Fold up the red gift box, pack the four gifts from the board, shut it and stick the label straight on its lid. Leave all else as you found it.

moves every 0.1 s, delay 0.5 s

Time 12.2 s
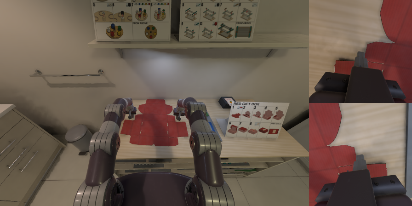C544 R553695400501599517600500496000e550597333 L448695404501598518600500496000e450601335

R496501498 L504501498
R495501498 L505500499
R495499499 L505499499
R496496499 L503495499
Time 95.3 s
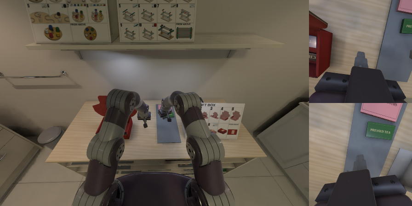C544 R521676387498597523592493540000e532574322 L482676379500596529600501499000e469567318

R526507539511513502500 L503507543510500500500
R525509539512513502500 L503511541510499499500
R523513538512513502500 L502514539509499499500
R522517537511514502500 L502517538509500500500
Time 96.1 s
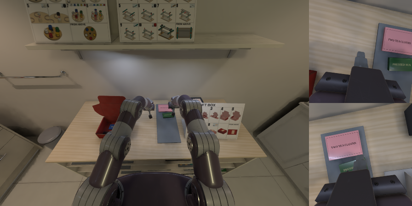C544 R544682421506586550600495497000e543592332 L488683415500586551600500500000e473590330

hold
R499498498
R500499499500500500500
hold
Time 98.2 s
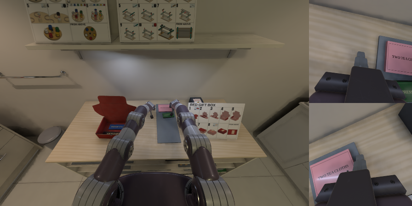C544 R551696435514578561597500477000e544620336 L489696429499579561600500502000e474617334

R478499499500487500500
R478498499500488500500
R479498498500492500500
R482498496500496500500
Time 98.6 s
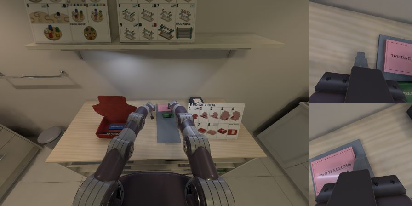C544 R547697435512578562598500481000e542622336 L490697429499579562600500502000e474619334

R492499488
R501499481499500500500
R503499485498500500500
R502499493
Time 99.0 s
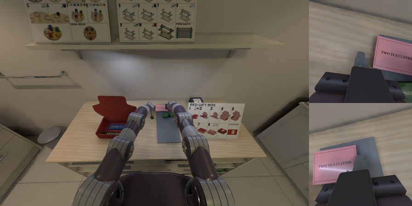C544 R537697435501578563600499500000e541621336 L490697429499579561600500502000e474619334

hold
hold
hold
hold
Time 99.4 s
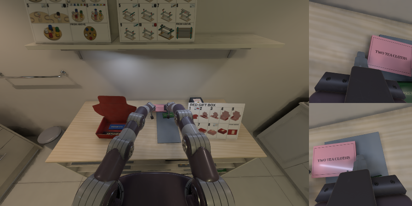C544 R534697431499578562600499502000e539615336 L490697429499579561600500502000e474619334

R499498498500502500500 L504499502500502500500
R499498497500504500500 L509499504500505500500
R497499498500504500500 L509500502
R495499499 L507498500
R494498498 L505497498
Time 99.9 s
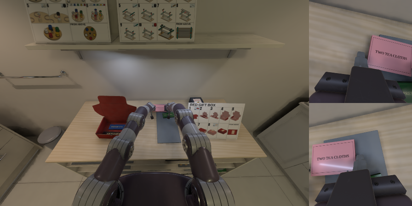C544 R535697430499579561600499502000e540613336 L490697429499579561600500502000e474619334

R495495498 L504495497
R495487498 L504487497
R495481498 L504480497
R495485498 L503483497
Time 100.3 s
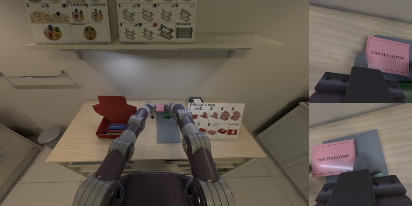C544 R534697430501579561600499498000e539613335 L492697431502579561600500498000e474625333

R495493498501499501500
L503498498
R496498499
hold
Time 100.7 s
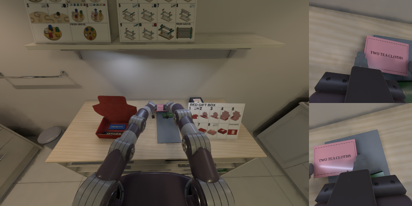C544 R533695430503579561600499497000e538612335 L494695431501579561600501498000e475623333

hold
R494487483496500501500 L501487483496501499500
R491476467491500501500 L499476467491501499500
R490470460489499501500 L497469459489501499500
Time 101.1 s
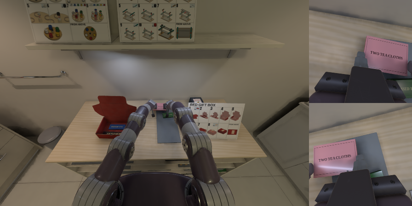C544 R533692430503579561600499497000e538609335 L494692431501579561600501498000e475619334

R490473459488499501500 L497472458488500499500
R491478459487500501500 L496477458487500499500
R491483458487500501500 L496482457487500500500
R490487456488500501500 L496487455487500500500
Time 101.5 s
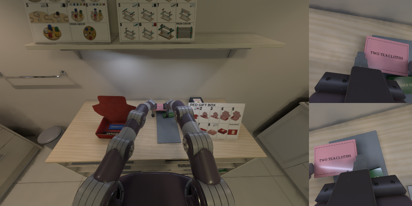C544 R532689425503582558600499497000e537605333 L493689426501581558600501497000e475614333

R489490453488500501500 L495489453487500500500
R489491452487500502500 L496490453487500499500
R489491452487500502500 L496491453487500499500
R489491453488500501500 L496491454487500500500
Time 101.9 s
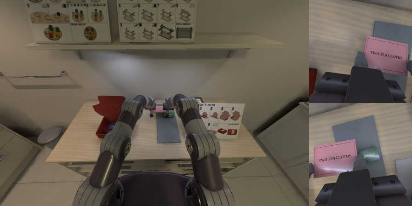C544 R530678409503590543600499497000e536586329 L491678410501590544600500497000e474590330

R489491453489500501500 L496491454488500500500
R487491454492500502500 L493491454492500499500
R482490456 L489490455
R474491460 L481491459
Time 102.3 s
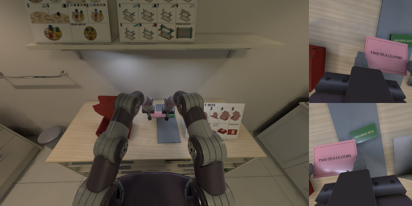C544 R527674389502596527600499497000e535574322 L488674390501596527600500497000e472576324

R466491466 L473492465499500499500
R458494476 L465494476
R453495486500501501500 L460496485
R450497495 L457497493
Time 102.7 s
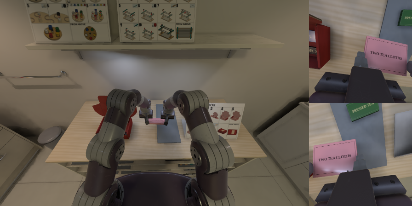C544 R523672372502599515600499497000e533566314 L484671374500599515600501496000e470566317

R449498501 L456498499499500500500
R449498503 L456499502
R449498504 L456499503
R449497504 L456499502
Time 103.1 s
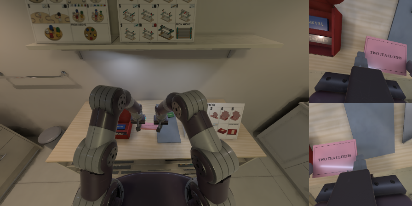C544 R509669358502599514600498497000e527560307 L470668360501599515600500496000e463557310

R448497505 L456499502
R448498505 L456499502500500499500
R449498505503500503500 L457499502501500499500
R449499505508500503500 L458500504506500500500
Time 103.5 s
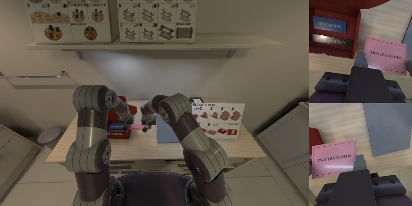C544 R489668358504599513600497496000e516564306 L450668360500599514600500495000e453555309

R450499506514500503500 L459501505512500499500
R451503508516500503500 L459505507514500499500
R452506512515500502500 L459509510513499499500
R454510515513499502500 L461512513511499499500
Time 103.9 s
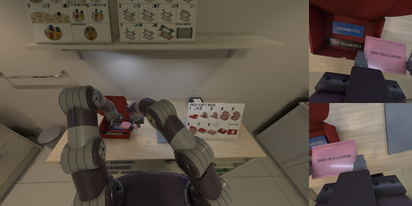C544 R469668360504599513600497496000e506572307 L430667362501599515600500495000e442557310

R457511516511499502500 L465513514509500499500
R472506509508499503500 L480508508506500500500
R488500502504499503500 L496503500
hold
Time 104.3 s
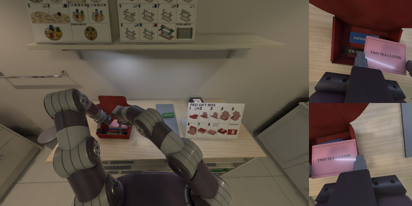C544 R450670364504595530600497495000e495581305 L411669366502595532600500494000e430559308

L505499497
hold
R496499500
hold
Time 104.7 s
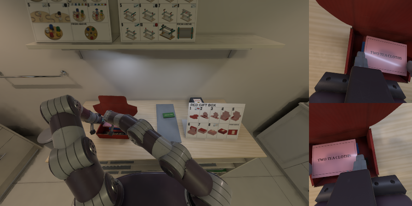C544 R437674369505591541600497494000e487597304 L398674371502591542600501495000e422567308

hold
R498516498 L506519496
R498535498501498502500 L506538495499499498500
R497539499 L505541496
